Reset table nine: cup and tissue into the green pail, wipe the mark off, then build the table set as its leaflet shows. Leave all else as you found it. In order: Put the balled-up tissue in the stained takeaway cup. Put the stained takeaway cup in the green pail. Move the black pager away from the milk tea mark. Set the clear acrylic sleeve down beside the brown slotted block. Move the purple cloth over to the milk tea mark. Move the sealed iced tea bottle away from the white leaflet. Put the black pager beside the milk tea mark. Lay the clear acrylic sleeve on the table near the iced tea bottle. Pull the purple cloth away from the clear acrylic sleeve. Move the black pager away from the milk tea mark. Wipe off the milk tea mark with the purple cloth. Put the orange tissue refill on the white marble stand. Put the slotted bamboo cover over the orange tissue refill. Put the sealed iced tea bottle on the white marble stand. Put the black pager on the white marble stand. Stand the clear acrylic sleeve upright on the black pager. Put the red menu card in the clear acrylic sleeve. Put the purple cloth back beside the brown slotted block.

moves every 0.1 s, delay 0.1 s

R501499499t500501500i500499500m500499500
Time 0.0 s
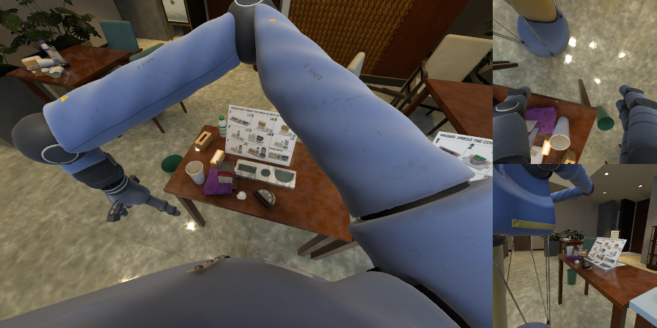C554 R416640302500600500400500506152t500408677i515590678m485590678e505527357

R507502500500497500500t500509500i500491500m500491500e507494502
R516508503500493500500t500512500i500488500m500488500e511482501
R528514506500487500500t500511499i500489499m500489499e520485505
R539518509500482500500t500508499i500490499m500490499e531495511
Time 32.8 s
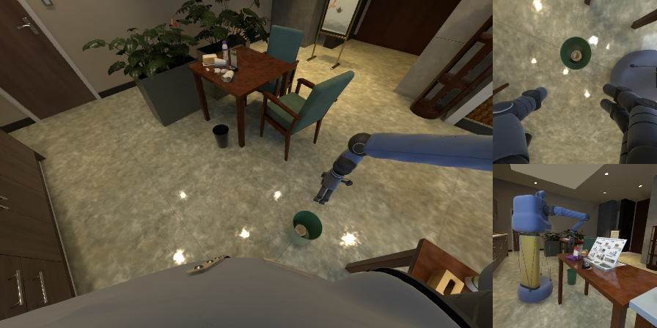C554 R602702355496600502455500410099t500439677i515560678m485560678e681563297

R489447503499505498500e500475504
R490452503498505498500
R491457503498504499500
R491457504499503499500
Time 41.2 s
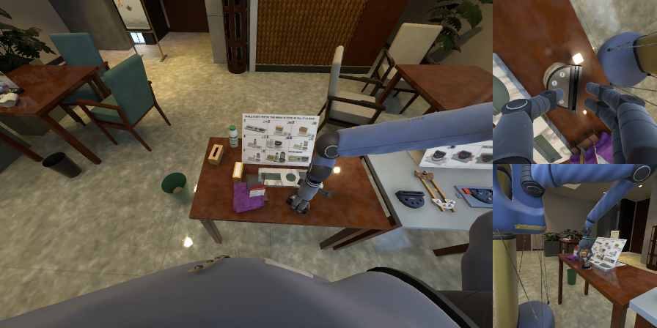C554 R566687332498600497441496419036t500469677i515528678m485528678e664554324

Rm500501500
Ri500501500m500501500
hold
hold
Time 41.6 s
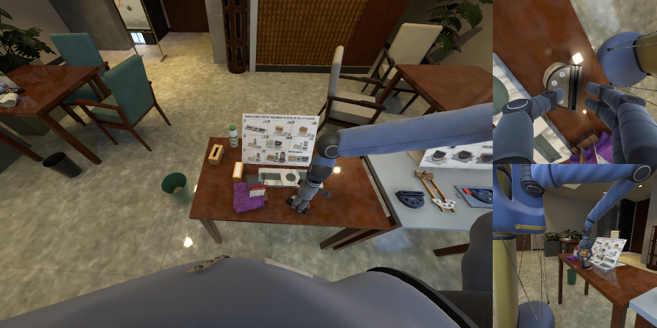C554 R566687332498600497441496419036t500470676i515529678m485529678e664555323

R500498499
hold
hold
R499499499
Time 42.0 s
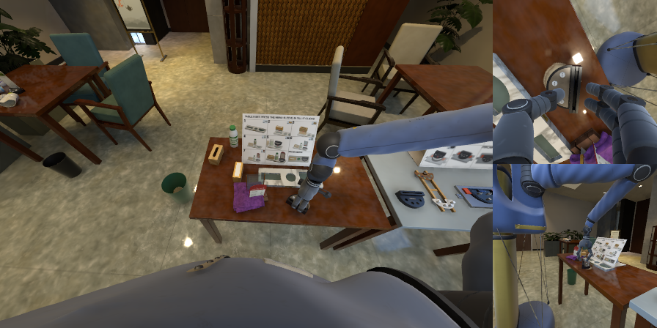C554 R566687332498600497441496419036t500470676i515529678m485529678e664554323

hold
R498504499
R496511500500501500500e497507502
R496515501e497510502
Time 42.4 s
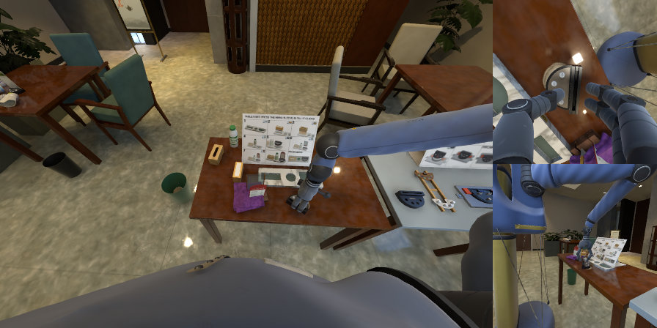C554 R566687332498600497441496419036t500470676i515529678m485529678e664555323

R498515501e500509500
R499510500e502507498
R499504499
hold
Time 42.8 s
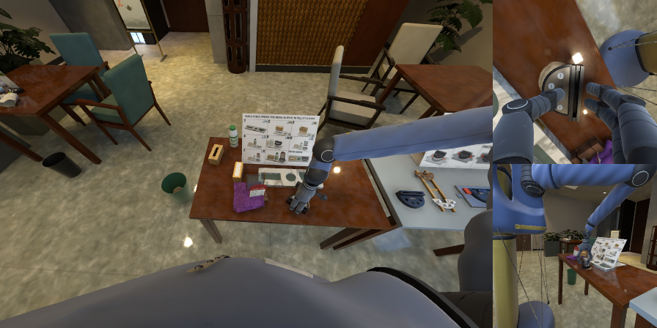C554 R565694333497600496441496420036t500470676i515529678m485529678e662558325

hold
Rt500504500i500496500m500496500
Rt500505500
Ri500496500m500495500
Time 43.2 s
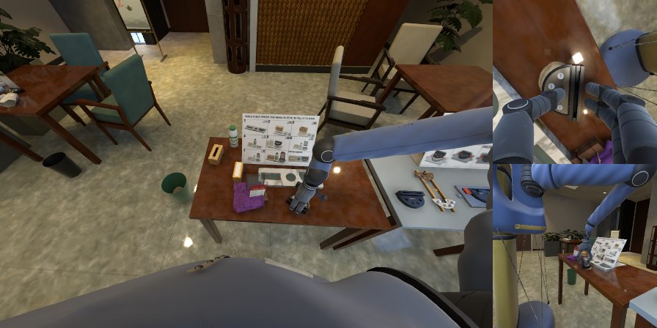C554 R565694333497600497441496420033t500472676i515527678m485527678e662559325

Rt500505500i500496500m500495500
Rt500504500i500496500m500496500
Rt500504500i500496500m500495500
Rt500504500i500496500m500495500
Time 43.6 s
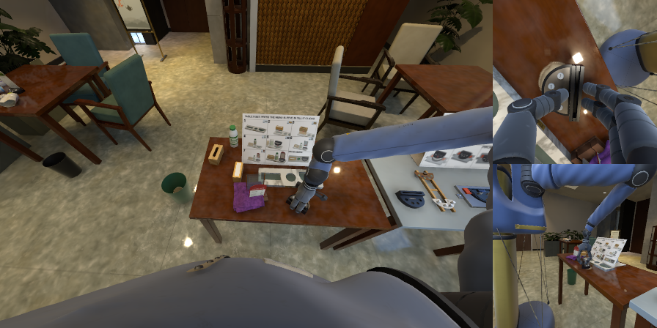C554 R565694333497600497441496420022t500478676i515523678m485522678e662559325

Rt500504500i500495500m500501500
Rt500499500i500501500m500499500
R499499499t500508497i500494498m500493498
Rt500516493i500488495m500486495
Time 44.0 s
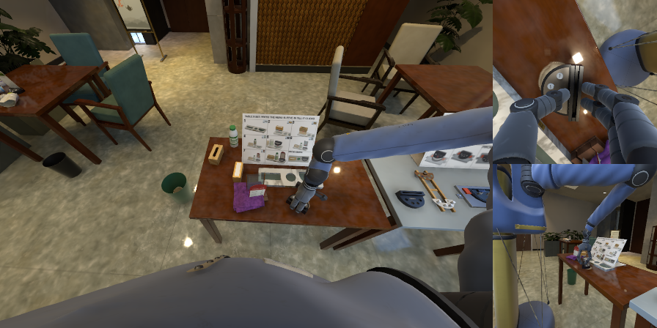C554 R565694333497600497441496420019t500479677i515521678m485521678e662559325

Rt500522490i500482493m500482493
hold
R499496499t500521491
R499487499
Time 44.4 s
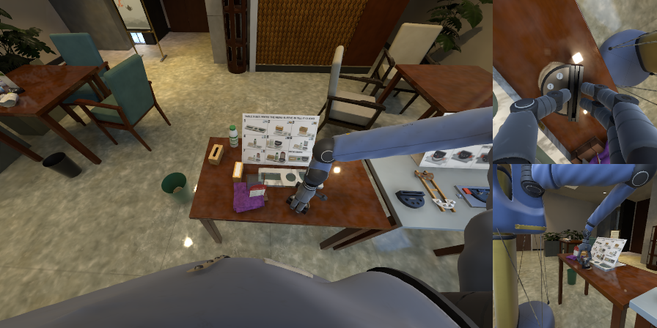C554 R565694333497600497441496420015t500481676i515519677m485519678e662559325

R501478500500502500500
R509478502500512500500
R518483505500523500500e520488476
R524488505500529500500
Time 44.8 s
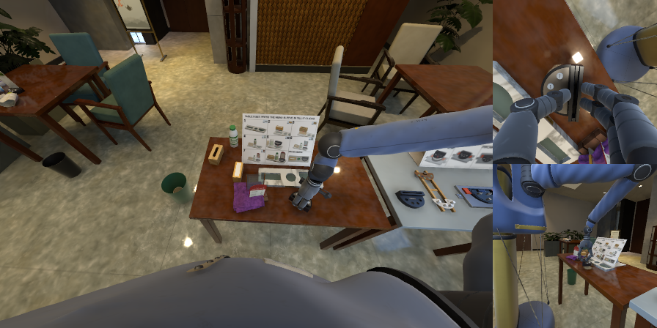C554 R568686333497600497431496428015t500482676i515519677m485519678e666554321

R526491506500532499500
R526492507500533499500
R526494507500533499500e520496469
R527494506500532500500e520494470
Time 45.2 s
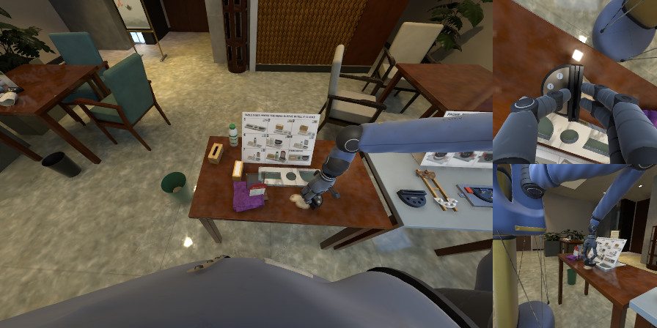C554 R578681336496600498407496463015t500482676i515519677m485519678e675550309

R527495506500532500500
R526497505500532499500
R526496506501533499500
R527499506500533499500e513500475
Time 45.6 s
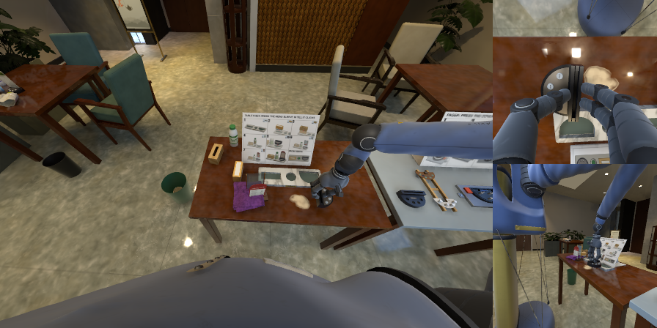C554 R592680340496600501402496518015t500482676i515519677m485519678e682550297

R527501506500532499500e512500477
R526502507501532499500e511501478
R526504506501533499500
R526504506500533500500
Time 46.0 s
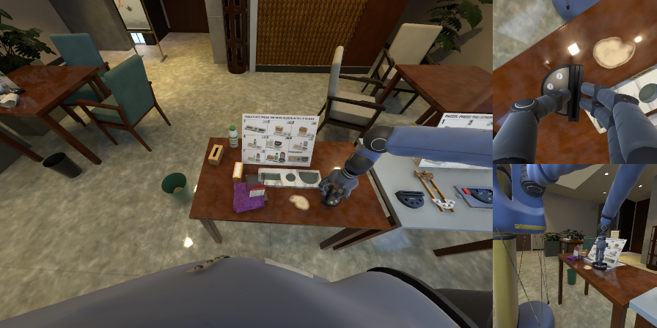C554 R603684343497600502419496558015t500482676i515519677m485519678e687552287

R527506506500533500500
R527507506500532499500e507504484
R526507506501532499500e505503486
R524506506501530499500e504503488
